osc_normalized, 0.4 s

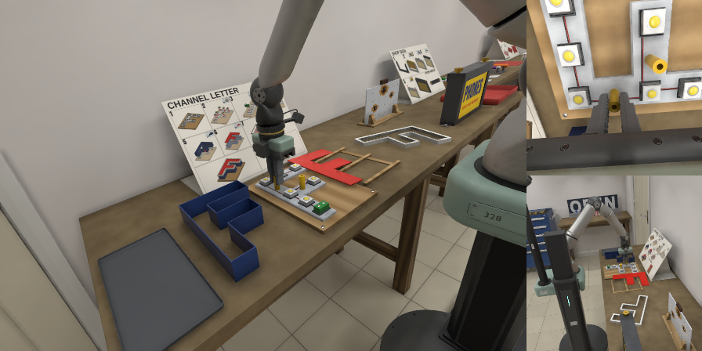R 232 -446 832, 0 0 -100, 0 100 0, 13. Camera 608 34 1148, -51 -73 -44, -78 62 -12

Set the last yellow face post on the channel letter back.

[0.002, -0.007, 0.005, 0.000, 0.000, 0.000, 1.00]
